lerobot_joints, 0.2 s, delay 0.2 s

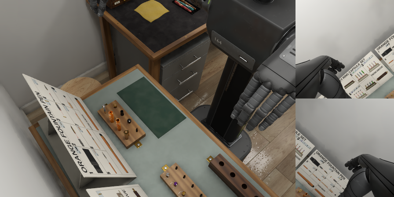R joints 155 18 -121 70 -58 81 -139, 517 -98 562, 0 0 -100, 100 0 0, 81, tips 13 -10 103, 18 89 104, 3 89 105, -11 90 102, -24 88 86. L joints -15 146 43 70 127 -81 21, 502 268 579, 0 0 -100, -100 0 0, 81, tips 13 10 103, 18 -89 104, 3 -90 105, -11 -90 102, -24 -88 86. Torso joints 740. Base. Camera 791 344 917, -37 -45 -81, -78 63 0
{"right_j1.pos": 154.8, "right_j2.pos": 18.5, "right_j3.pos": -121.4, "right_j4.pos": 69.9, "right_j5.pos": -57.5, "right_j6.pos": 80.7, "right_j7.pos": -138.7, "right_grip.pos": 100, "right_thumb_x.pos": 12.5, "right_thumb_y.pos": -10.3, "right_thumb_z.pos": 103.3, "right_index_x.pos": 17.8, "right_index_y.pos": 89.0, "right_index_z.pos": 104.3, "right_middle_x.pos": 3.3, "right_middle_y.pos": 89.5, "right_middle_z.pos": 105.3, "right_ring_x.pos": -10.6, "right_ring_y.pos": 89.9, "right_ring_z.pos": 102.2, "right_little_x.pos": -23.7, "right_little_y.pos": 87.8, "right_little_z.pos": 85.8, "left_j1.pos": -15.5, "left_j2.pos": 146.5, "left_j3.pos": 43.4, "left_j4.pos": 70.5, "left_j5.pos": 126.9, "left_j6.pos": -80.9, "left_j7.pos": 21.1, "left_grip.pos": 100, "left_thumb_x.pos": 12.6, "left_thumb_y.pos": 10.3, "left_thumb_z.pos": 103.3, "left_index_x.pos": 17.7, "left_index_y.pos": -89.0, "left_index_z.pos": 104.3, "left_middle_x.pos": 3.4, "left_middle_y.pos": -89.5, "left_middle_z.pos": 105.2, "left_ring_x.pos": -10.6, "left_ring_y.pos": -90.1, "left_ring_z.pos": 102.1, "left_little_x.pos": -23.7, "left_little_y.pos": -87.9, "left_little_z.pos": 85.7, "t1.pos": 739.6, "forward.pos": 0.0, "left.pos": 0.0, "turn_left.pos": 0.0}

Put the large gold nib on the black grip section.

{"right_j1.pos": 154.9, "right_j2.pos": 18.5, "right_j3.pos": -121.4, "right_j4.pos": 69.8, "right_j5.pos": -57.4, "right_j6.pos": 80.8, "right_j7.pos": -138.8, "right_grip.pos": 97, "right_thumb_x.pos": 12.5, "right_thumb_y.pos": -10.3, "right_thumb_z.pos": 103.3, "right_index_x.pos": 14.8, "right_index_y.pos": 89.0, "right_index_z.pos": 104.3, "right_middle_x.pos": 3.3, "right_middle_y.pos": 62.9, "right_middle_z.pos": 98.8, "right_ring_x.pos": -10.5, "right_ring_y.pos": 67.4, "right_ring_z.pos": 100.2, "right_little_x.pos": -22.7, "right_little_y.pos": 76.8, "right_little_z.pos": 89.3, "left_j1.pos": -15.4, "left_j2.pos": 146.4, "left_j3.pos": 43.4, "left_j4.pos": 70.6, "left_j5.pos": 126.9, "left_j6.pos": -81.0, "left_j7.pos": 21.2, "left_grip.pos": 100, "left_thumb_x.pos": 12.6, "left_thumb_y.pos": 10.3, "left_thumb_z.pos": 103.3, "left_index_x.pos": 17.7, "left_index_y.pos": -89.0, "left_index_z.pos": 104.3, "left_middle_x.pos": 3.4, "left_middle_y.pos": -89.5, "left_middle_z.pos": 105.2, "left_ring_x.pos": -10.6, "left_ring_y.pos": -90.1, "left_ring_z.pos": 102.1, "left_little_x.pos": -23.7, "left_little_y.pos": -87.9, "left_little_z.pos": 85.7, "t1.pos": 739.7, "forward.pos": 0.0, "left.pos": 0.0, "turn_left.pos": 0.0}
